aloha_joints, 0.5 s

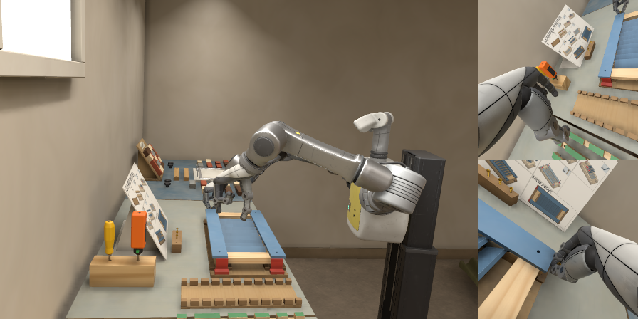R joints 81 60 -85 109 55 -57 68, 714 -169 906, 0 0 -100, 98 21 0, 0, tips 18 46 134, 25 58 135, 7 53 134, -11 45 65. L joints 76 102 -55 91 119 -73 -19, 568 557 1133, -1 0 -100, -86 51 1, 44, tips 12 -9 132, 16 -93 134, 7 -47 80, -11 -43 71. Torso joints 624. Base. Camera 484 1606 1475, 7 -98 -18, -99 -8 6
[1.325, 1.788, -0.968, 1.594, 2.076, -1.274, -0.327, 0.43, 0.012, -0.009, 0.132, 0.016, -0.093, 0.134, 0.007, -0.047, 0.080, -0.011, -0.043, 0.071, 1.415, 1.041, -1.477, 1.902, 0.962, -0.994, 1.187, 0.00, 0.018, 0.046, 0.134, 0.025, 0.058, 0.135, 0.007, 0.053, 0.134, -0.011, 0.045, 0.065, 0.624, 0.000, 0.000, 0.000]

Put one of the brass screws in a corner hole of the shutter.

[1.325, 1.788, -0.968, 1.594, 2.076, -1.274, -0.327, 0.43, 0.012, -0.009, 0.132, 0.016, -0.092, 0.133, 0.007, -0.047, 0.079, -0.011, -0.043, 0.071, 1.419, 1.039, -1.475, 1.903, 0.966, -1.000, 1.188, 0.00, 0.018, 0.049, 0.133, 0.025, 0.056, 0.135, 0.006, 0.052, 0.134, -0.011, 0.044, 0.064, 0.624, 0.000, 0.000, 0.000]
